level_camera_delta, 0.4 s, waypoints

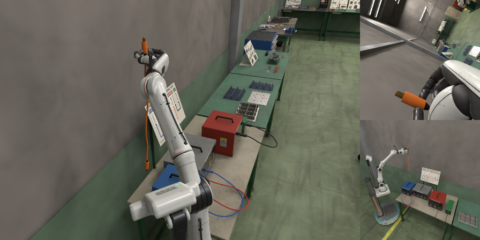R -176 341 1164, -65 -19 73, 74 7 67, 6, tips 25 46 154, 25 84 155, 9 64 89, -14 61 79, -31 59 72. Base. Camera 1318, -1 52 85, 100 3 0

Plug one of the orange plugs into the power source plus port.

R500500500500500500494t502520491i504481490m500500500r500500500l501500500 B439427526
